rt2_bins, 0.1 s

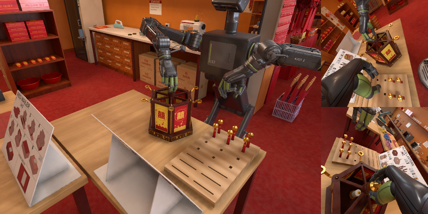R 472 -54 208, 0 0 -100, 52 85 0, 16, tips 14 31 124, 27 63 125, 5 60 125, -10 41 57, -21 40 52. L 400 217 237, 0 1 -100, -49 87 1, 24, tips 15 -27 124, 24 -67 125, 6 -66 126, -10 -40 66, -22 -39 60. Base. Camera 1169 530 626, -63 -59 -50, -68 73 0

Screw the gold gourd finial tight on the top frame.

0 128 128 128 128 128 100 253 128 128 128 128 128 128 128 128 128 128 128 128 128 128 128 128 128 128 128 128 128 190 128 128 128 128 128 128 128 128 128 128 128 128 128 128 128 128 128 128
